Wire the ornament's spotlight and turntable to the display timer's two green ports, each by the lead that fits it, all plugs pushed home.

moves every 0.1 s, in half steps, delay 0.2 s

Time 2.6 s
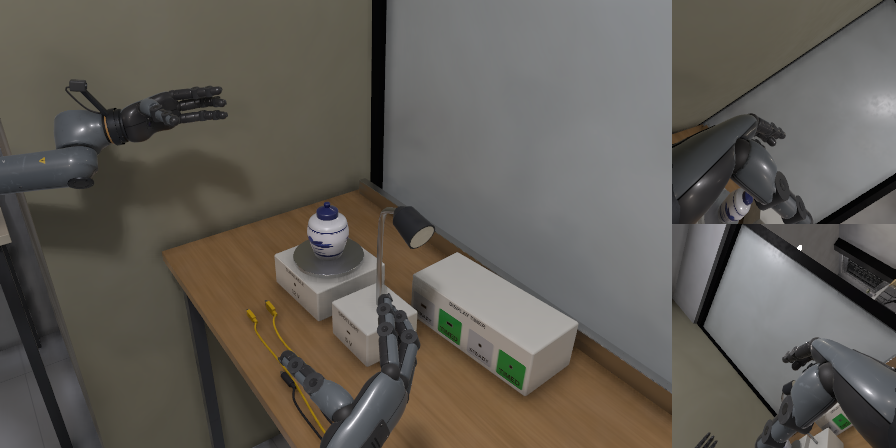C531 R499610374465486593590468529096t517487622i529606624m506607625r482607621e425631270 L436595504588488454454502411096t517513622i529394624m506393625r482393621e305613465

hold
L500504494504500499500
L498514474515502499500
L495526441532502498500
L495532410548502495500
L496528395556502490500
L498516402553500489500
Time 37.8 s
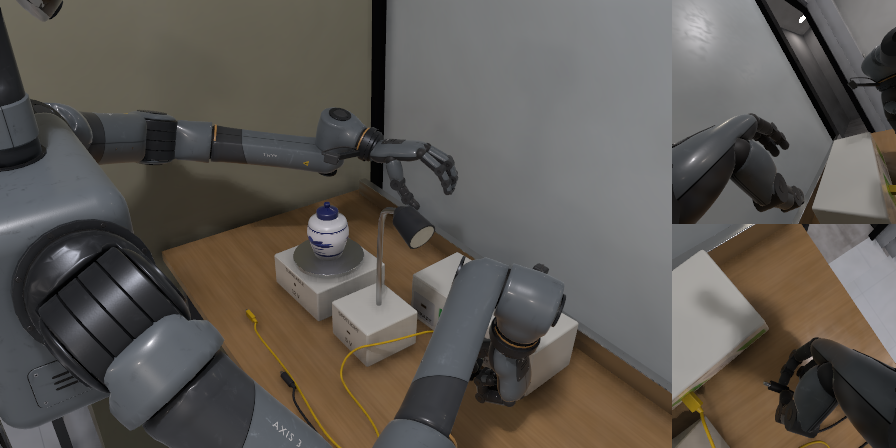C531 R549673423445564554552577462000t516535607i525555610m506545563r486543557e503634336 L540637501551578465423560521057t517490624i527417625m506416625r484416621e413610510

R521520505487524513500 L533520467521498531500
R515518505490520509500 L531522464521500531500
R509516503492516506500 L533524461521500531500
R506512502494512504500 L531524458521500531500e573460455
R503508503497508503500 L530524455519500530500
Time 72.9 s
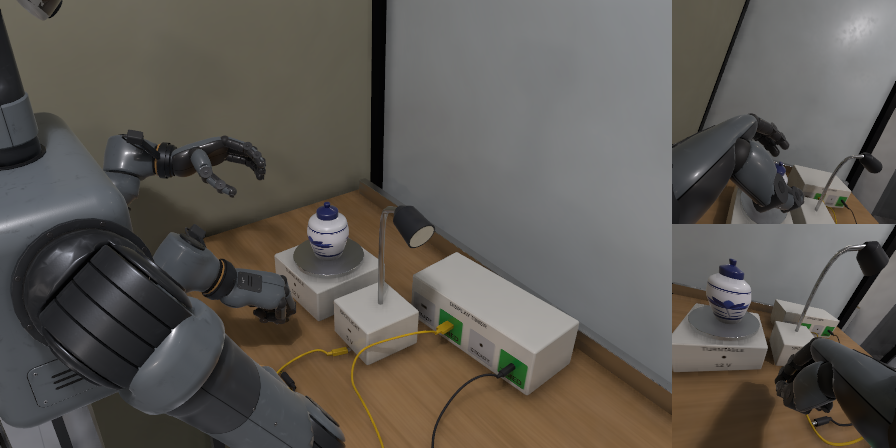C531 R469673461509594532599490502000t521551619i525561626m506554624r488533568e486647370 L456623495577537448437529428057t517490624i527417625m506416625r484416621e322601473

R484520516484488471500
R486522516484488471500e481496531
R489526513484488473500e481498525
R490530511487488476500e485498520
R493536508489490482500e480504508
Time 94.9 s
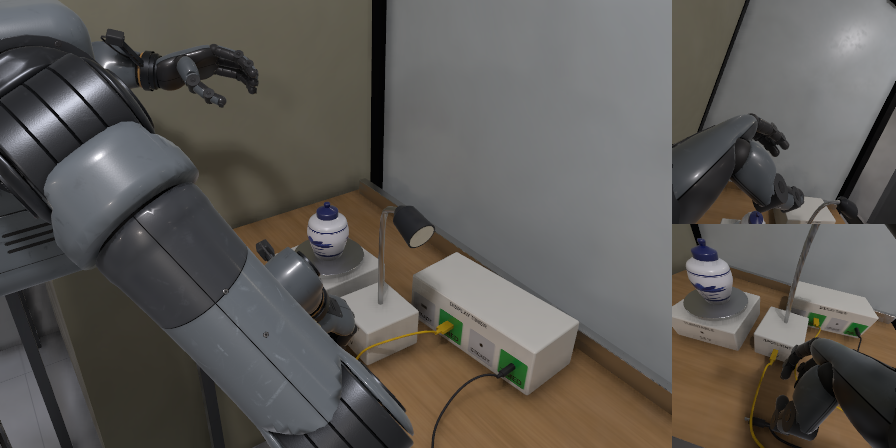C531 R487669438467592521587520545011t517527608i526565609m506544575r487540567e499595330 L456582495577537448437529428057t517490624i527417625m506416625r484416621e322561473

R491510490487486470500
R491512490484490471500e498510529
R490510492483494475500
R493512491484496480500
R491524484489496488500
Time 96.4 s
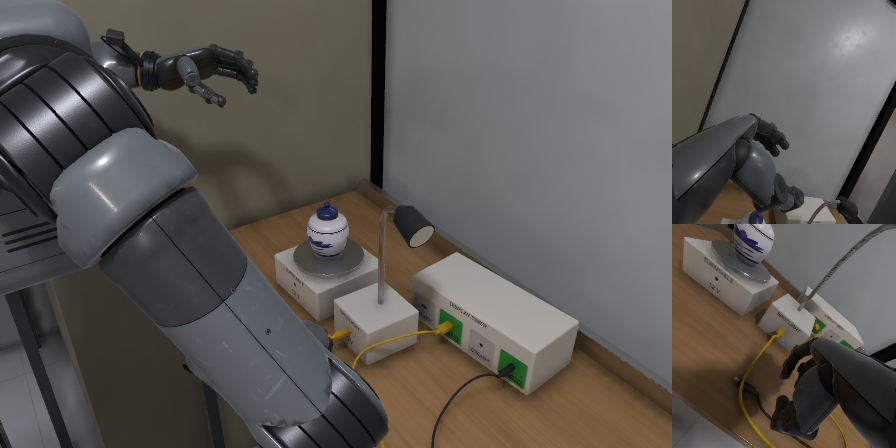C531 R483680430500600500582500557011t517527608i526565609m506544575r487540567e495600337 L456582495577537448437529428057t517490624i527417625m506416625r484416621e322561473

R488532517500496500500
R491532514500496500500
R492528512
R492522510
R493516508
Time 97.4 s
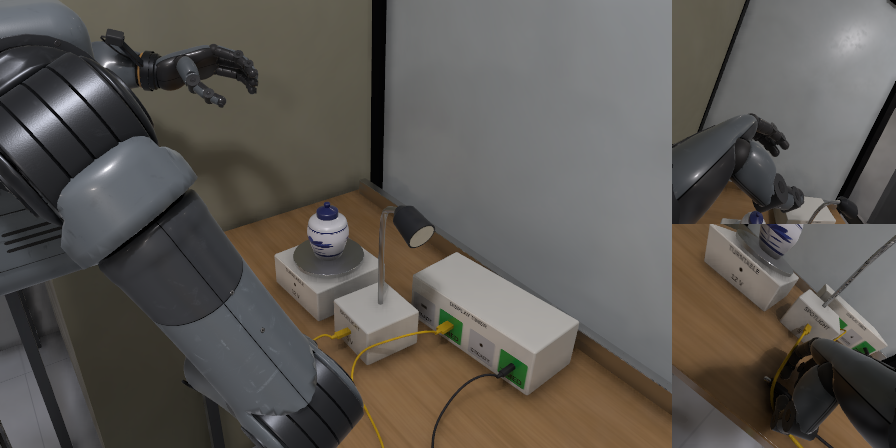C531 R478691436500600500580500560011t517527608i526565609m506544575r487540567e490605345 L456582495577537448437529428057t517490624i527417625m506416625r484416621e322561473

R500500500
Rt500503500i500497500
Rt500505500i499495500
Ri500495500
Ri500495500
Ri499495500
Rt500501500i500495500
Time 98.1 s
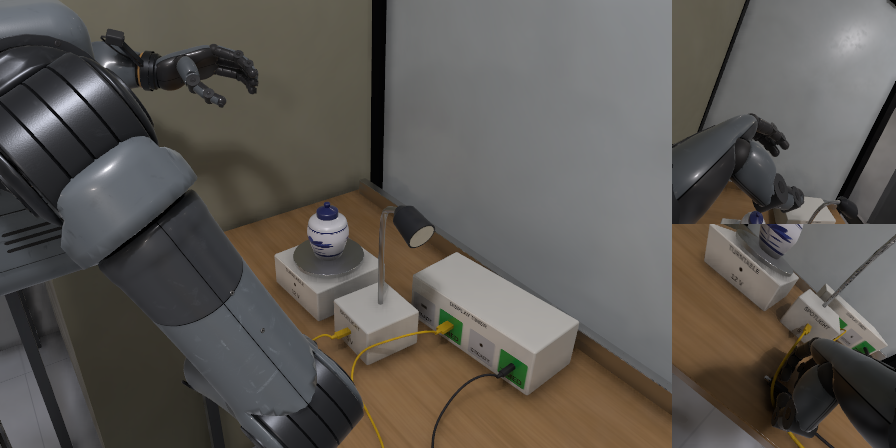C531 R478691436500600500580500560005t517531608i525561609m506544575r487540567e490605345 L456582495577537448437529428057t517490624i527417625m506416625r484416621e322561473

Rt500502500i500495500
Rt500499499i500499499
Rt501502498i500497498r500500499
Rt501505498i500495497m500500497r500500497
hold
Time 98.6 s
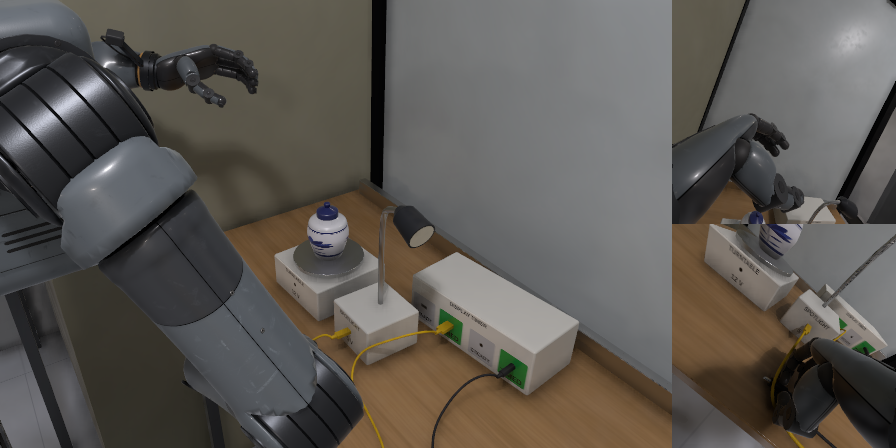C531 R478691436500600500580500560001t517532608i525556610m506544575r487540567e490605345 L456582495577537448437529428057t517490624i527417625m506416625r484416621e322561473

R501496498m500500497r500500497
R502492494m500500497r500500497
R506490489m500500497r500500497
R510488484m500500497r500500497
R510486484
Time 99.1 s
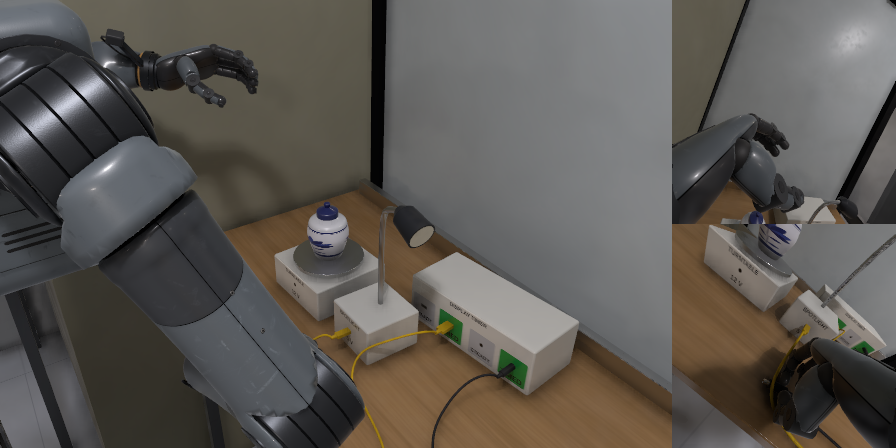C531 R478690436500600500580500560000t517533607i525555609m506544571r487540563e490605344 L456582495577537448437529428057t517490624i527417625m506416625r484416621e322561473

R511484487m500500497r500500497e515486486
R507482492
R504482495
R501488496m500501498r500501499
hold
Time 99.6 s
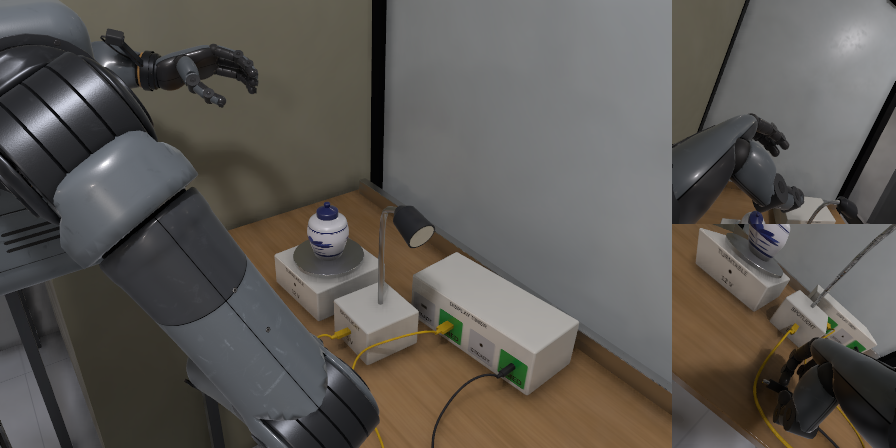C531 R481686432500600500580500560000t517533607i525555609m506544567r487540559e493602340 L456582495577537448437529428057t517490624i527417625m506416625r484416621e322561473

hold
hold
R500494500t501509496i499492495m500499501r500501501 L500502500
R498486499t502512494i499488493m500499502 L500504500501500503500
R500480500501504503500t502513494r500500501 L497508501501500504500
R499476502504510506500t503513494i499487492 L497512501498498506500
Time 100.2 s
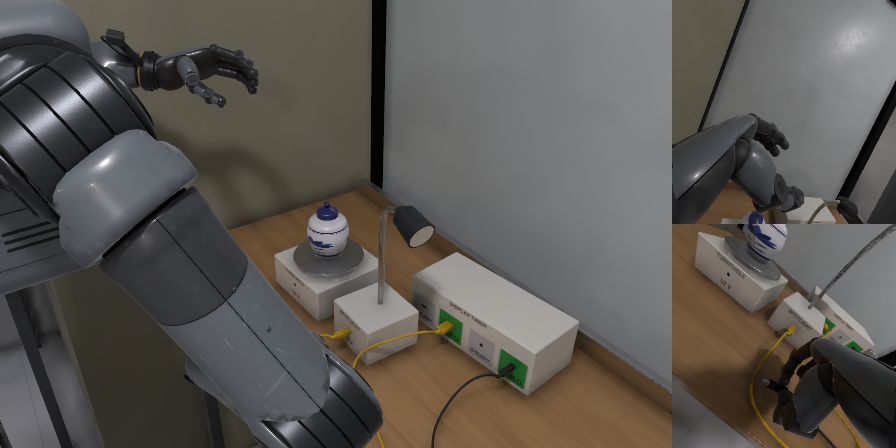C531 R481684432500600500580500560000t517533607i525555609m506545565r487542558e494602339 L456582495577537448437529428057t517490624i527417625m506416625r484416621e322561473

R498474506506518508500t503514494i499486491 L499516502498498506500
R497474508507524511500t503515493i499485490e494506498 L499520502499498508500
R496476511507528515500m500500499e491508501 L497522503499498508500
R495478513507532517500t503516492i499484489r500500499e485510501 L497522503497498508500
R494480513507532517500 L497522503497498509500
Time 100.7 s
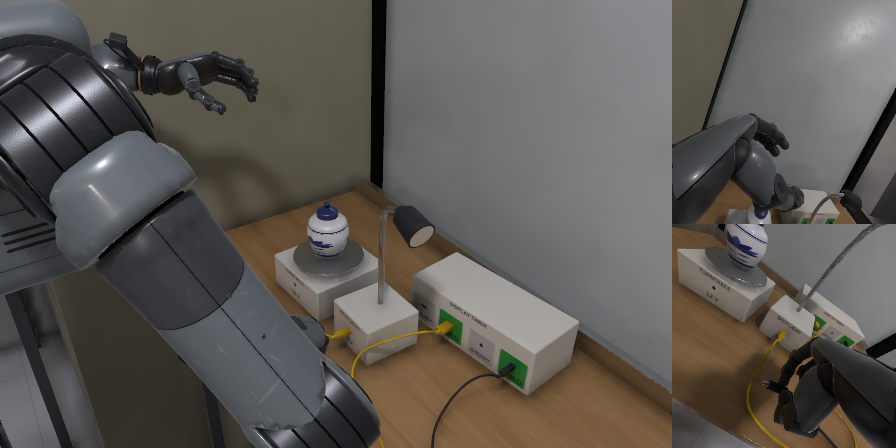C531 R480678433494600504587503549000t517534608i525555610m506544567r487542559e493602338 L455586496575541449437525427057t517490624i527417625m506416625r484416621e322559474

R494482513509530518500t504517491i499483488 L497522503499498510500
R494486513508530520500 L497520503499498510500
R494486513506530519500t504518490i499482486m500501499r500501499 L497518501499498508500
R495488513505530521500 L499516502499498508500
R494488517505530521500t504519490 L499514502
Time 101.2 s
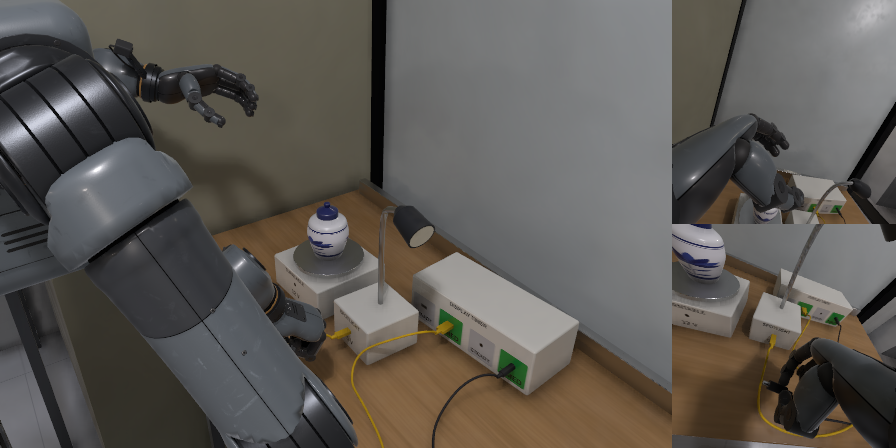C531 R479673436481597515596515525000t516534608i525554610m506544566r487542558e488605337 L455592497573546449436519425057t517490624i527417625m506416625r484416621e323556476

R493490519505528523500t504520489i498481485m500500499e486510510 L497510501499500504500
R493492521505528523500 L497504501
R492492525505528523500
R491494526505528523500
R492496529503528522500
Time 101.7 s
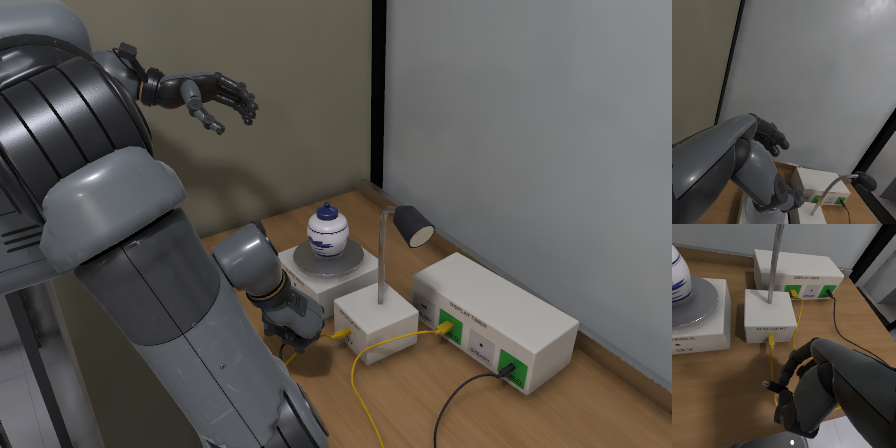C531 R476669442466589529593537496000t516534608i525554610m506545564r486543557e483609339 L454596497571549449436515425057t517490624i527417625m506416625r484416621e323555477

R490500535502528524500
R488502540502528526500
R488502542500528523500e480510540
R484504545500528523500e481508544
R485506550500528525500
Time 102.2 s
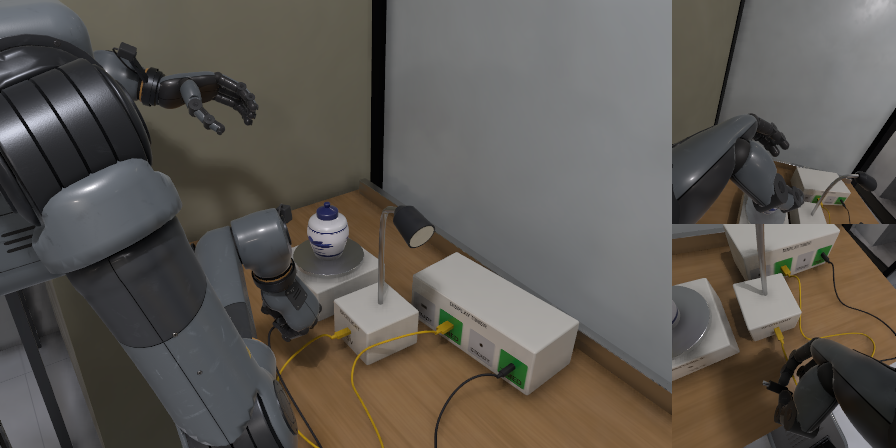C531 R473668452456579543578557474000t516534608i525554610m506545564r486543557e475613347 L454596497571549449436515425057t517490624i527417625m506416625r484416621e323555477

R484510554500528525500t505520489i499480484m500500499r500500499
R483514555500526525500
R482520557498526525500
R483522562498528525500
R485524561497526522500e493486563
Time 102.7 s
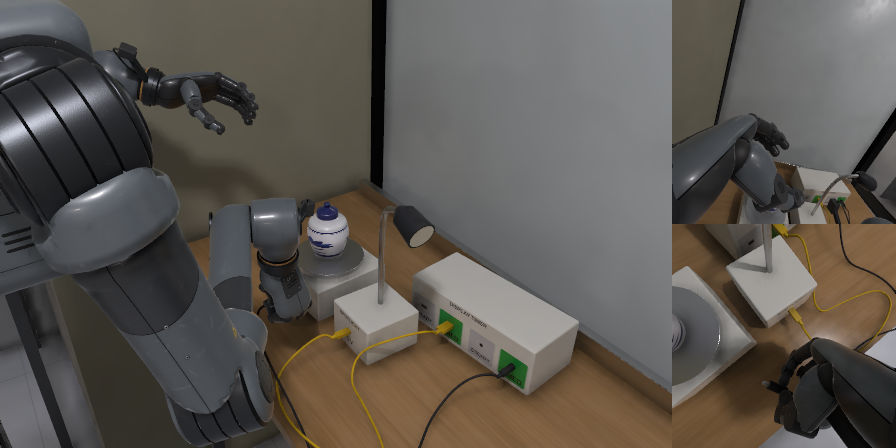C531 R469671466451567555552573457000t516534608i525554610m506545563r486543557e469614361 L454596497571549450436515425057t517490624i527417625m506416625r484416621e323555477

R490526554497522520500e515480556
R496524541497518516500e522480546
R501520528498516512500e520482534
R502516518499512510500e516486522
R503512510498508506500e512490515
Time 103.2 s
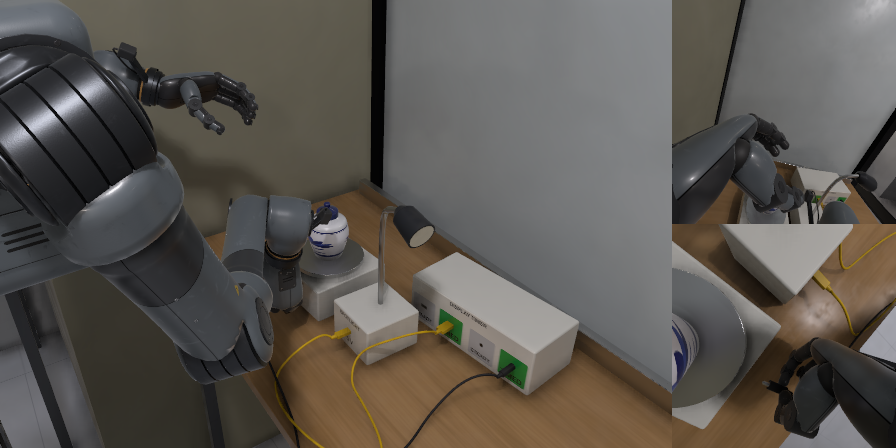C531 R466677481451559564527580446000t516534608i525554610m506545563r486543557e469610377 L454596497571549450436515425057t517490624i527417625m506416625r484416621e323555477

hold
L500500500
hold
hold
R504504501501504503500
R507510505501506503500e509496503
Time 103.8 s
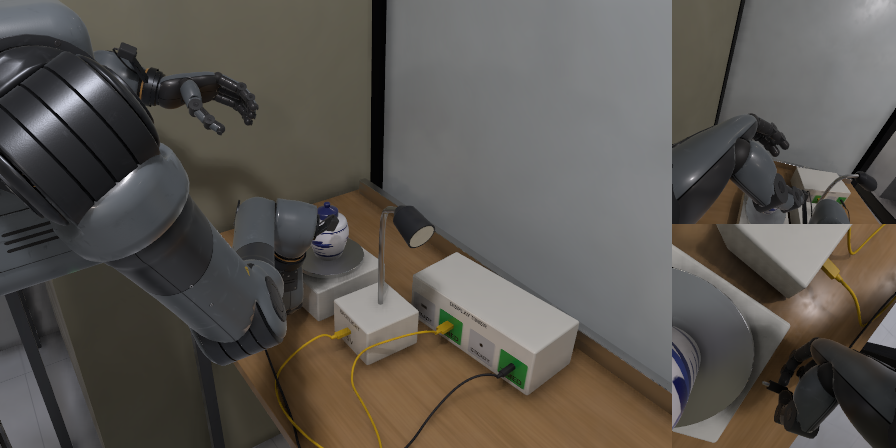C531 R466680485453558567518580443000t516534608i525554610m506545563r486543557e471608381 L454596497571549449436515425057t517490624i527417625m506416625r484416621e323555478

R507510505500506500500e514492507
R507506505e513492506
R505504504500502500500e513494506
R507500505e513494505
R506500502e513492505
